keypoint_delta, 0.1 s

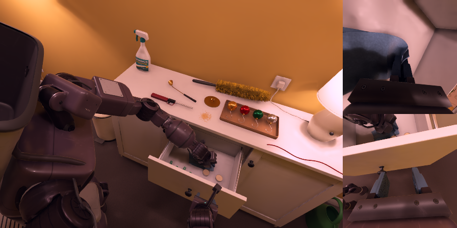R 207 802 297, 29 71 64, 92 -1 -40, 56. L 316 951 565, 59 81 7, 80 -57 -19, 3. Camera 972, 6 71 70, 100 -8 0

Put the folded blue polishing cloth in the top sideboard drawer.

R500500500 L504501499515489496485511503
